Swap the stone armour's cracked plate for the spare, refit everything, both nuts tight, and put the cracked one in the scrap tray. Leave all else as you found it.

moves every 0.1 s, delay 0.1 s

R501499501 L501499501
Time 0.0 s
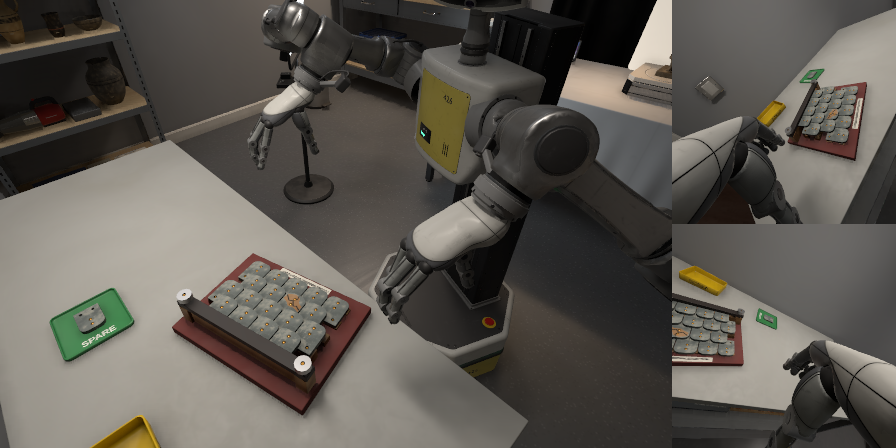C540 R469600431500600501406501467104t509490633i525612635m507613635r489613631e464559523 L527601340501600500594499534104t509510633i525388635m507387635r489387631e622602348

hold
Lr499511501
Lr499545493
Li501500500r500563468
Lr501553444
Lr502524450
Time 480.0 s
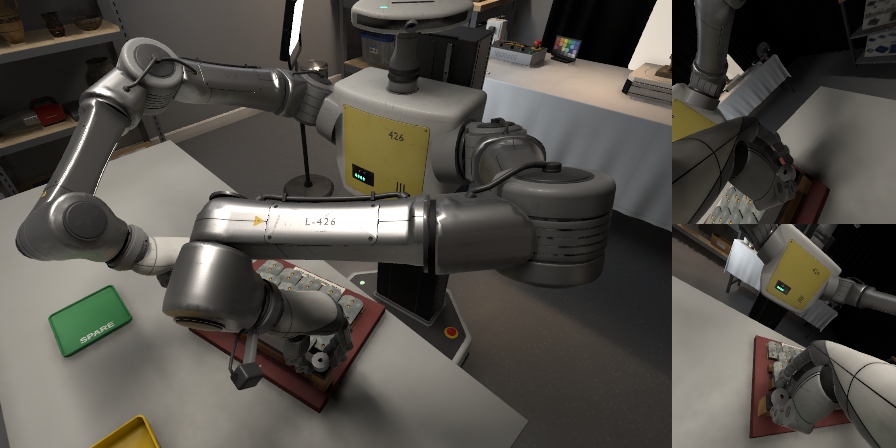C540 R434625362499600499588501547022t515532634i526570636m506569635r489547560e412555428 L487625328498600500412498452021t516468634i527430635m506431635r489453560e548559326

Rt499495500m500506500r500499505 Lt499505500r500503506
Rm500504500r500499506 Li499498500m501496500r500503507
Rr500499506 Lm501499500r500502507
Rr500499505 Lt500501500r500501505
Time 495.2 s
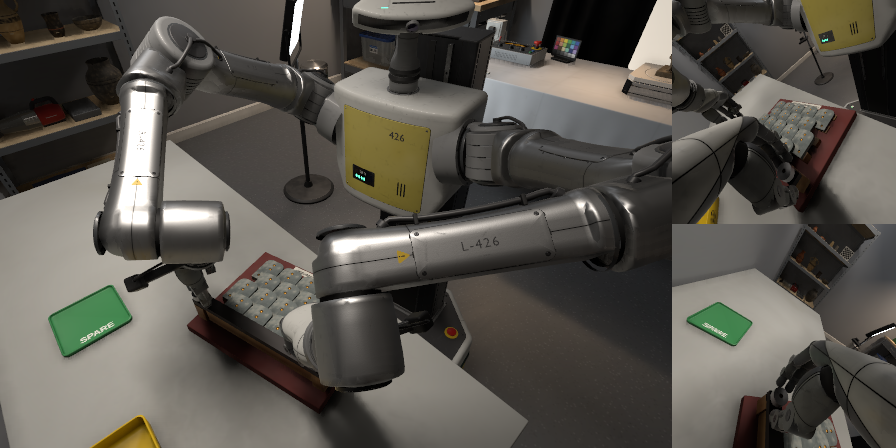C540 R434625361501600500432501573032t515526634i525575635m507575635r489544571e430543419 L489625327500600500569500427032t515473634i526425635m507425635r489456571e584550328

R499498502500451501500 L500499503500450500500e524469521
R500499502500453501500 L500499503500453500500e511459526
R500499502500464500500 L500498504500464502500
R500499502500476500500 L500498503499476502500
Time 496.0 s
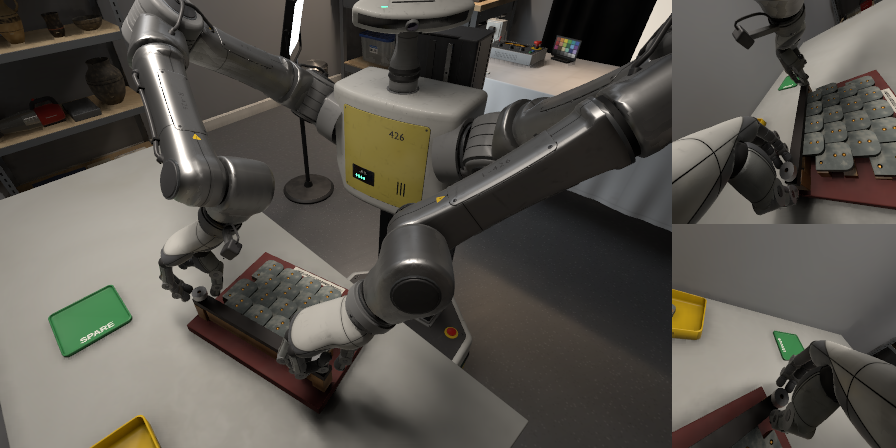C540 R435625361500600501400500494032t515526634i525575635m507575635r489544571e424534431 L490625327500600500600500506032t515473634i526425635m507425635r489456571e586525345

R499498502500477500500 L501501505501477499500e521529481
R500499501500467500500 L500501503500467500500e525545472
R500500502500460500500 L499498500499459501500e514542474
R499500503500455500500 L499496501499454501500
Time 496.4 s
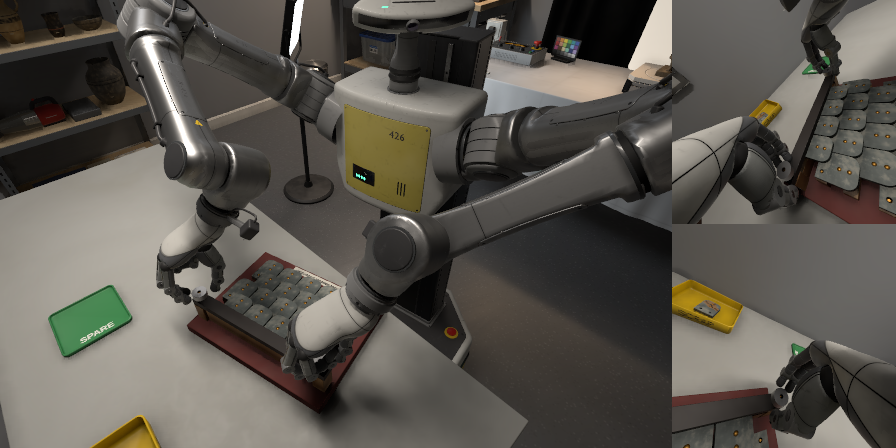C540 R435625361499600502412500453032t515526634i525575635m507575635r489544571e418534440 L490625328501600501588499547032t515473634i526425635m507425635r489456571e594538337

R498499503500453499500e468511538 L498497502500452501500
R497499503500452499500e467516538 L497498503500452500500
R498499502500452499500e467523536 L498499502500452499500
R499499501500452499500e468531532 L499500502500452499500
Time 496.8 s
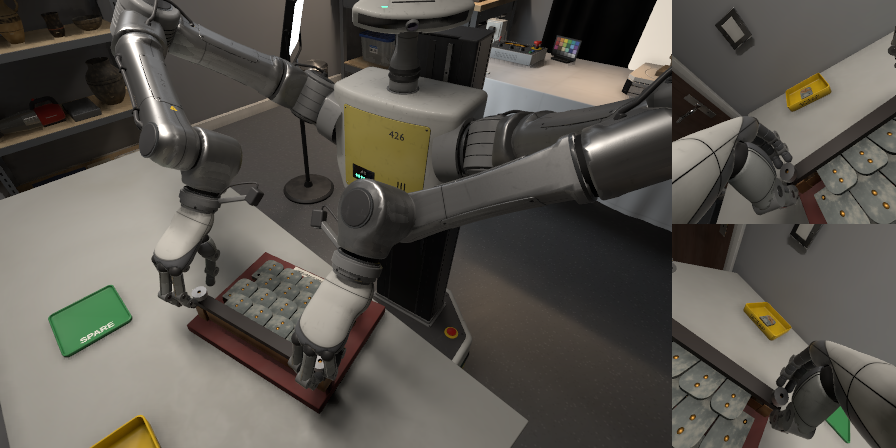C540 R435625362498600502461501408032t515526634i525575635m507575635r489544571e405539455 L489624329499600502538499592032t515473634i526425635m507425635r489456571e580535336

R499499500499460499500e473533524 L499500502500460499500
R498499500498478498500e483522513 L499499502500477498500
Re492510504
L502499501
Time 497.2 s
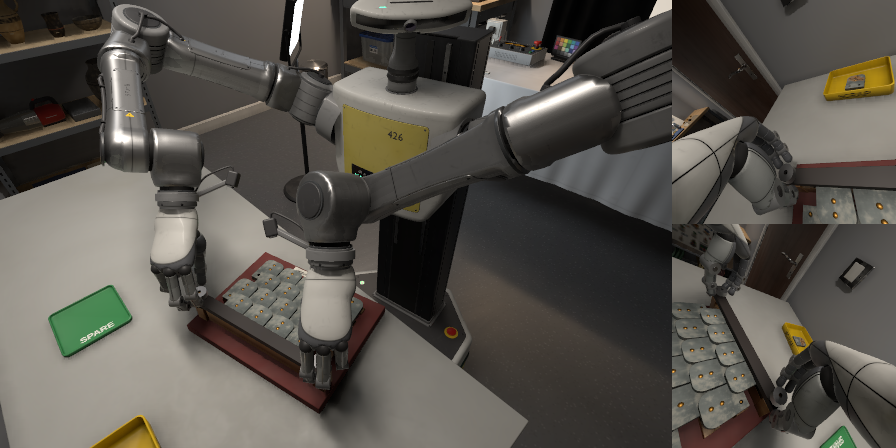C540 R434625362498600501497501400032t515526634i525575635m507575635r489544571e398547462 L488624329499600501502499600032t515473634i526425635m507425635r489456571e567530339

R502499501500500500500
R501499501 L501500501
hold
Rt500501500m500499500 Lt500499500i499501500m500501500
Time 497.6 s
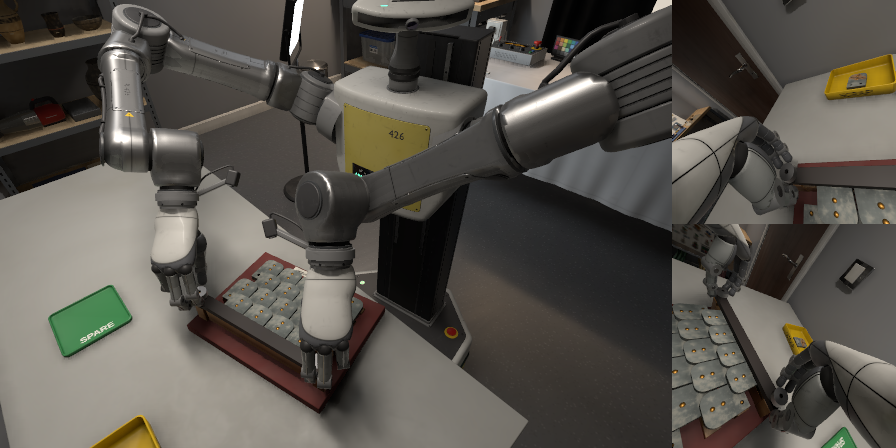C540 R435625362498600501497501400032t515526634i525575635m507575635r489544571e398547462 L489625329499600501502499600032t515473634i526425635m507425635r489456571e567530339

Rt501504500i500497500m500495500 Lt501496500i499505500m500505500
Rt501507500i500493500m500495500 Li500505500m500505500
Rt501504500i500491500m500495500 Lt501496500i500505500m500505500
Rt501504500i500499500m500495500 Lt501496500i500501500m500505500
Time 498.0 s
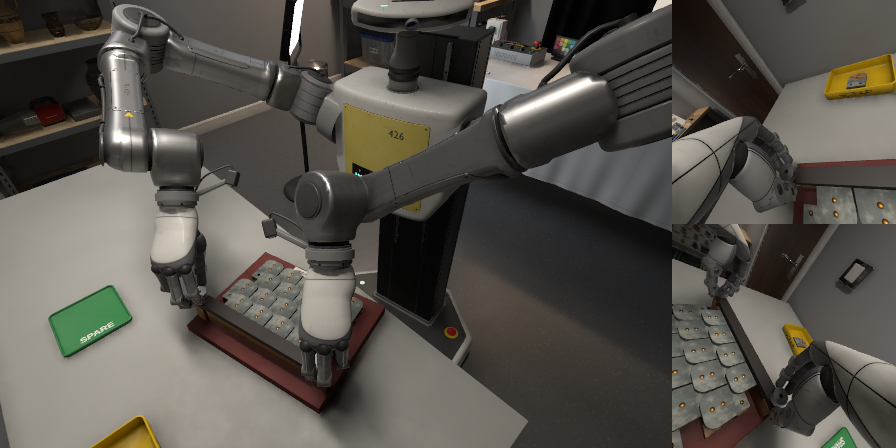C540 R435625362498600501497501400022t515532634i526570636m507570635r489544571e398547462 L489625329499600501502499600023t515469634i526429636m507430636r489456571e567530339

Rt500503500i500502500m500495500 Lm500505500
Rm500499500 Lt500497501m500500499
Rt500501500i500497500m500498499 Lt500499500i500502500m500502499
Rt500505498i500494499m500495498r500500499 Lt500495498i500505499m500505498r500500499
Rt501510497i499492498m500492497r500500497 Lt501491496i499507498m500508497r500500497
Rt501511497 Lt501490497
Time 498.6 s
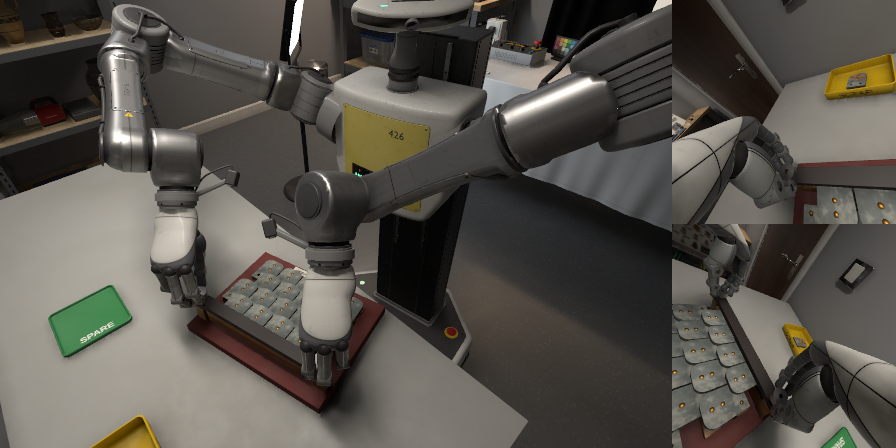C540 R435625362498600501497501400018t516534634i526569635m507568636r489544570e398547462 L489625329499600501502499600018t516466634i526431635m507432635r489456570e567530339

Rt500508498i499495499m500495498r500500497 Lt501489497i499506498m499507497r500500497
Rt500507498r500500497 Lt500489498m499507498r500500497
Rt500508498m500495498r500500497 Lt500490497r500500497
Rt500509498m500494498r500500497 Lt500490497r500500497
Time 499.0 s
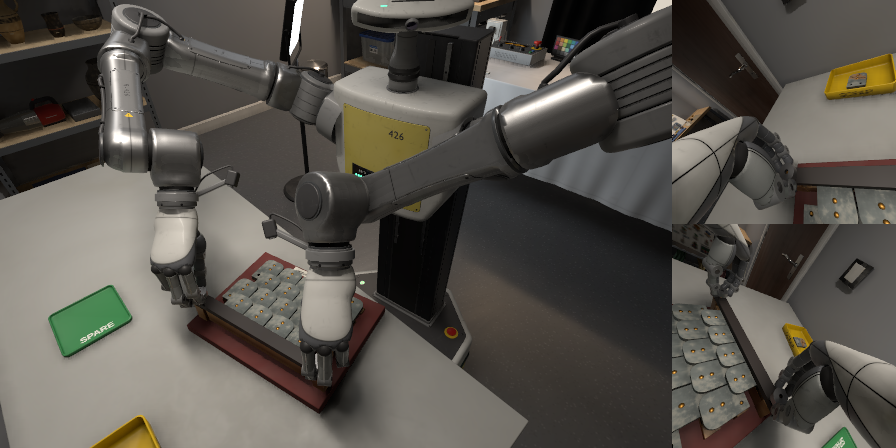C540 R435625362498600501497501400018t516534634i526569636m507567636r489544566e398547462 L489625329499600501502499600018t516466634i526431635m507433635r489456566e567530339

R501499501500501500500t501511497i499493498m500493497r500501497 L501499502500501501500t500490497r500499497
R501500501500509500500t500511497r500501497 L501499501500509501500t500490497r500499497
R502500502500520500500t500507498i499495499m500495498r500501497 L501499501500520500500t500490497r500499497
R502500502500527500500t500508498 L501499501499528500500t500490497
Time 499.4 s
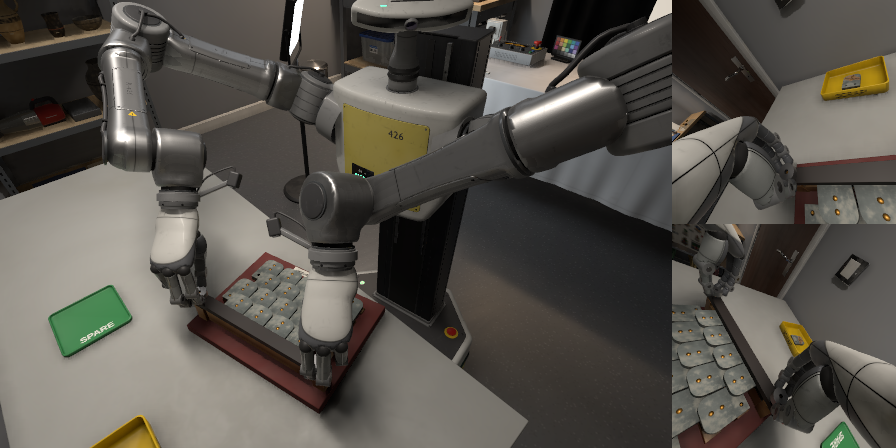C540 R435625362499600501484501401018t516534634i526569636m507567635r489545562e400544460 L489625329499600501515499599017t516465634i526431635m506433636r489455562e571532337

R502500501500530500500t500509498m499494498r500501498 L501499501499530501500t500490497i499507498r500499498
R502500501500530501500t500510497i499494498e522483477 L501499501500529501500t500490497r499498499e532514495
R501500501500530501500t500511497i499493498m500493497e523485475 L501499501500529501500t500490497e530512497
R501500501500529501500t500511497e522488474 L501498502500529501500t500490497
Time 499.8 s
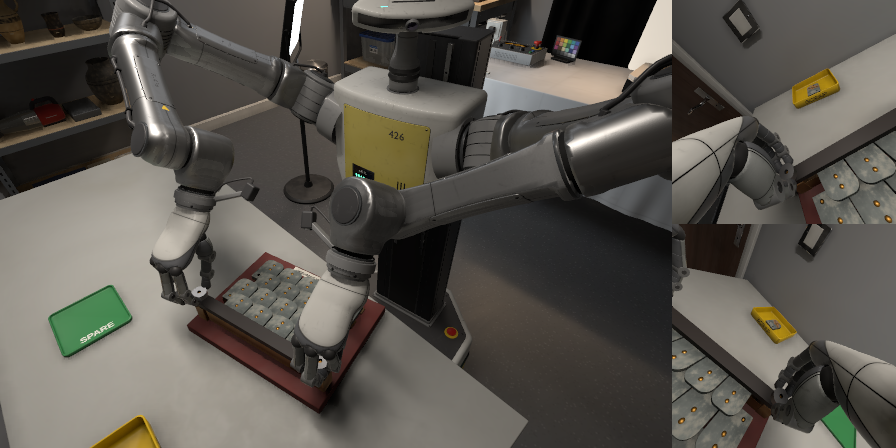C540 R435625362499600501445500416017t516535634i526569635m506567635r489546560e408536452 L489625329500600501554500584017t516465634i526431635m506433635r489453560e584537335

R501500501500529500500t500511497e521491473 L501499502500529501500t500490497
R501499501500530501500t500511497 L501499502500529500500t500491497
R501500501500530501500t500511497 L501499502500530500500t500491497
R501500501500529501500t500511497m499494498 L501499502500529501500t499491497e517512498
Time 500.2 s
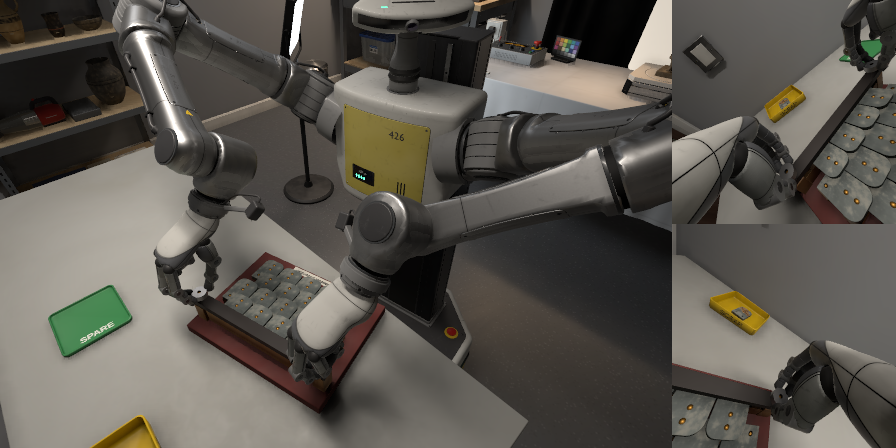C540 R435625361500600501416500446017t516534634i526568635m507567635r489546560e416533443 L489625328500600500584500554017t516465633i526431635m506433636r488453560e594541335

R500500501500529500500t500511496 L501499502501529501500t499491497e512508499
R500500501500530500500t500511496 L501499502501529500500t499491497e506504499
R500500501500530500500t500511496m500495498 L501499502500529500500t499491498
R500500501500529500500t501512497 L501499501500529500500t499491498e495498499
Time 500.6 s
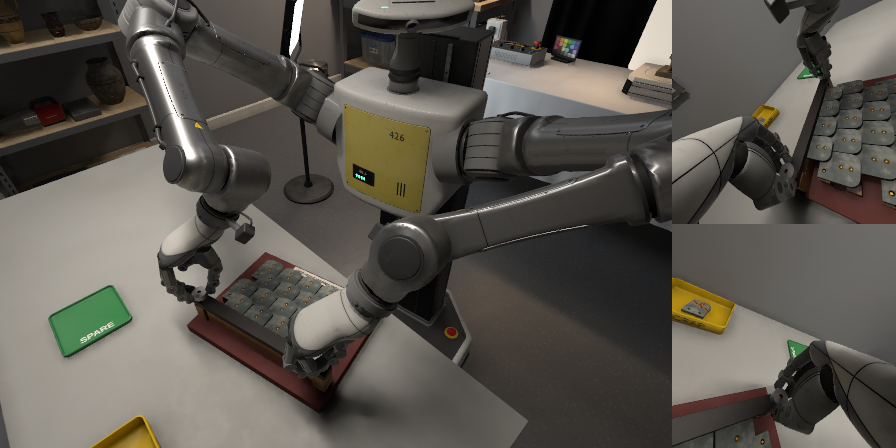C540 R434625361500600501401500485017t516534633i526568635m506566635r489546560e423533434 L490625328500600500599500515017t516465633i526430635m506433636r488453560e597542335

R500499501500529500500t501512497 L501499501500529500500t499492498
R500500501500530500500t500512497 L501499502500529500500t499492497
R500500501501530500500t501512497 L501499502500529499500t499492497
R500500501500529500500t501512497m500496499 L501499502500529499500t499492498
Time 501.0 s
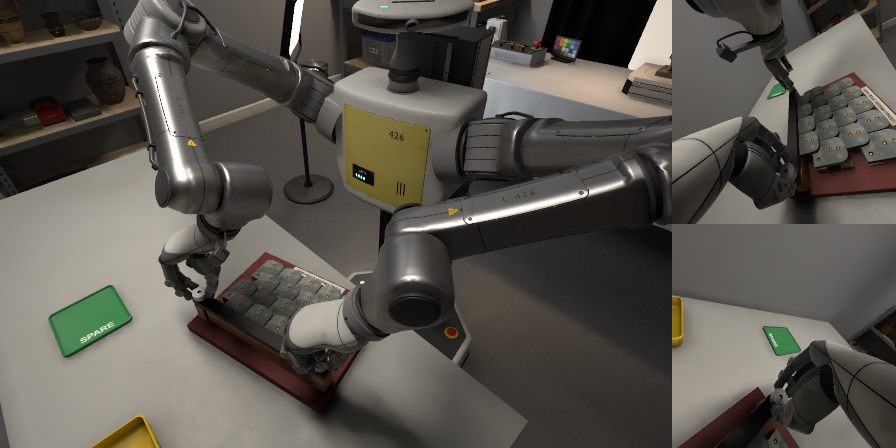C540 R434625361501600501404500527017t516533634i526568635m506566635r489546560e428536426 L489625327499600499597501474017t516464633i526430635m506433636r488453560e596547332

R500500501500529500500t501512497 L501499502501529499500t498492498m500507497
R500500501500529500500t500513497e508513484 L501499503501530499500t498492498e482518487
R500500501500529500500t500512496 L501499503501530499500t498492498e478515488
R500500501500529500500t500513496 L501498502501530499500t498492498e476515489
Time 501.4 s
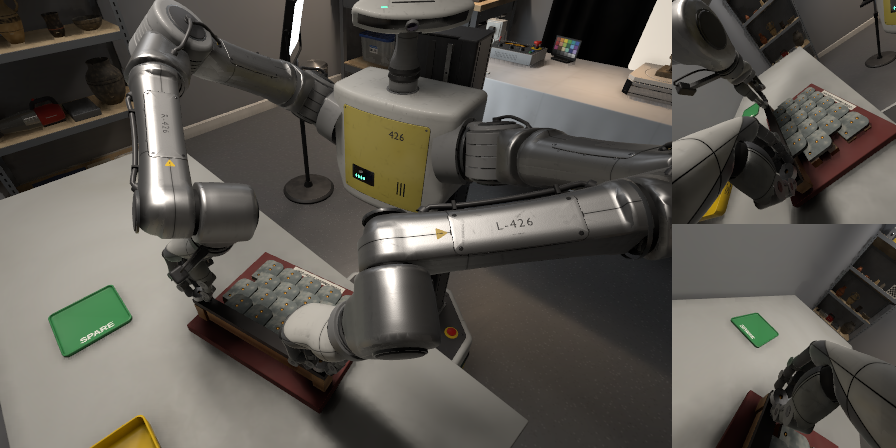C540 R434625361501600500423500564017t516534634i526568635m506566635r489546560e431540420 L489625327498600499578501437017t516465633i526430635m506433636r488453560e590554327

R499500501500529500500t500512496 L501499502501529499500t498492497e474514490
R499500501500529500500t500512496 L501499502500529499500t498492497e472513491
R499500501500529500500t500512496 L502499502500530499500t498492497e471511492
R499500501500529500500t500512496 L502499502500530499500t498492498e470511493
